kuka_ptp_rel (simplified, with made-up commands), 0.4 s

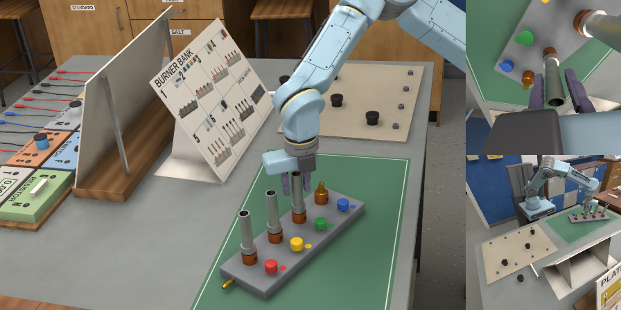R joints 6 49 59 96 -68 74 -72, 525 261 110, 0 0 -100, 88 48 0, 31. Torso joints 518. Base. Camera 261 1320 860, 31 -80 -52, -95 -30 -11

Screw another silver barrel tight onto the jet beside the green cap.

PTP_REL {A1 1.06, A2 0.74, A3 1.30, A4 -0.08, A5 -1.32, A6 0.93, A7 -17.14}
